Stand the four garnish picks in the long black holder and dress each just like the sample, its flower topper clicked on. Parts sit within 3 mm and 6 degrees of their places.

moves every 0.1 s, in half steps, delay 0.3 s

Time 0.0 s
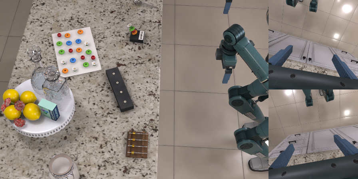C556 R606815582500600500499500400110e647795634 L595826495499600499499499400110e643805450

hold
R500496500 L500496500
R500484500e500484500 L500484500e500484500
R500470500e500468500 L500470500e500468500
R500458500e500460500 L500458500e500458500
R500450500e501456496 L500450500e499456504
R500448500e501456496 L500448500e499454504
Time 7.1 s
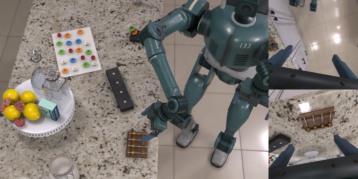C556 R512855446443582502495499400110e521792515 L605796430500600499583499445110e669775445

R497518507500500500460
R492540514500502500460
R486558517501502498460
R482562516500502500460
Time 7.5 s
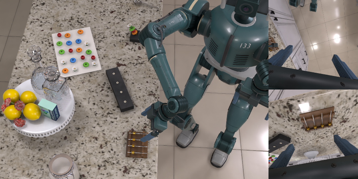C556 R512855446443582502495499400105e521792515 L605796430500600499583499445110e669775445

R484552513500502500460
R490532510500502500460
R496516505500502500460
R499504502500500500461
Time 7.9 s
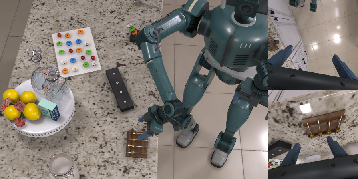C556 R509867449443582504493500400069e518797515 L605796430500600499583499445110e669775445

R500500500
hold
hold
hold
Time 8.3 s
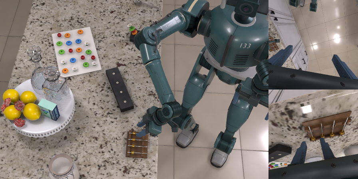C556 R508870450443582504493500400033e516799515 L605796430500600499583499445110e669775445

hold
R497512500
R494526501
R494532501
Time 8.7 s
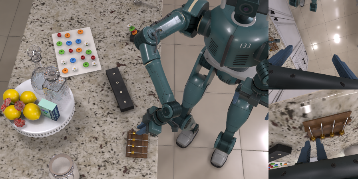C556 R508870450443582504493500400016e516799515 L605796430500600499583499445110e669775445

R497530500
R500522500
R501514498
R501506498
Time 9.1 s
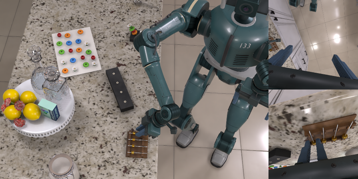C556 R507875450443582504493500400016e516801515 L605796430500600499583499445110e669775445

hold
hold
R500500500500500500484
hold
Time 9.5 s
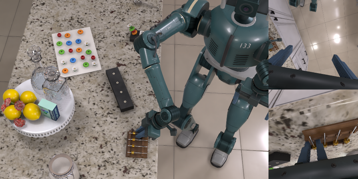C556 R507878450443582504493500400016e516803514 L605796430500600499583499445110e669775445

hold
hold
R500498500
R500488500
R498474499
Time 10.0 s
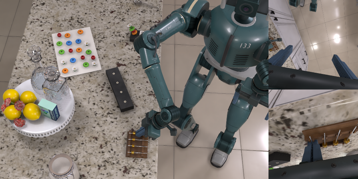C556 R507878450443582504493500400002e516803514 L605796430500600499583499445110e669775445

R500464500
R500460500
R500468500
R500480503
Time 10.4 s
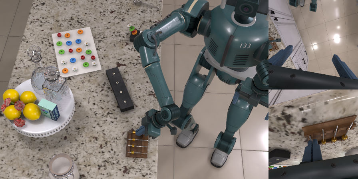C556 R507874450443582504493500400002e516802515 L605796430500600499583499445110e669775445

R500490503
hold
hold
hold
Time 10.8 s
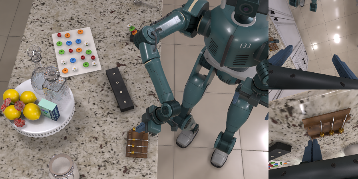C556 R507868450443582504493500400002e516798516 L605796430500600499583499445110e669775445

R496490515499502492500
R491478531499502482500
R482466547498504473500
R479460558496506466500
R478458562496506463500
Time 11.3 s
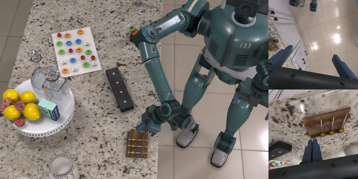C556 R507867451445583504492500400002e515798518 L605796429500600499583499445110e669775445

R478462562497506462500
R480470561497506462500
R478474562496506463500
R478480562496506463500
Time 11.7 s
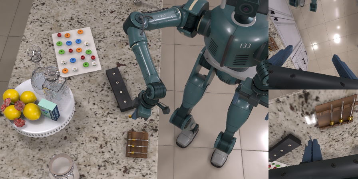C556 R503859463466594503489499401002e504794534 L605796430500600499583499445110e669775445

R478486562496506463500
R480492563495506465500
R480496563495506465500
R480500563495506465500e488524570
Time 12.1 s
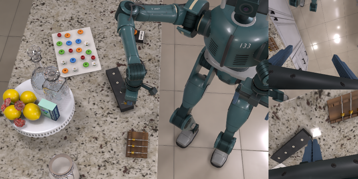C556 R499853476493600501485500401002e496797551 L605796430500600499583499445110e669775445

R480502563493506464500
R478502562493506464500
R478502562493506464500
R478502562492506465500
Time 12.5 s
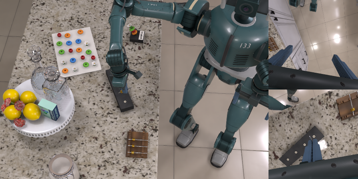C556 R494852490519598496480500402002e492802568 L605796430500600499583499445110e669775445

R478502562492506465500
R477504561492506465500
R478506559492506465500
R480506561490506464500
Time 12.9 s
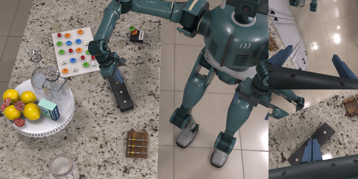C556 R489852503544589489476500403002e491809581 L605796430500600499583499445110e669775445

R481506559491504467500
R483508550493504471500
R486514540493504477500
R491524531495502483500
